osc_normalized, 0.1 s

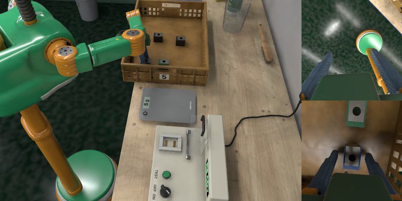R 432 -92 35, 11 -12 -99, -71 -71 1, 56. L 347 253 289, 0 0 -100, 0 -100 0, 80. Camera -112 -825 870, 39 50 -77, 78 -63 -2

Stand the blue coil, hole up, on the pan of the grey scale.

[-0.005, 0.003, 0.002, 0.000, 0.000, 0.000, 0.50, 0.000, 0.000, 0.000, 0.000, 0.000, 0.000, -1.00]
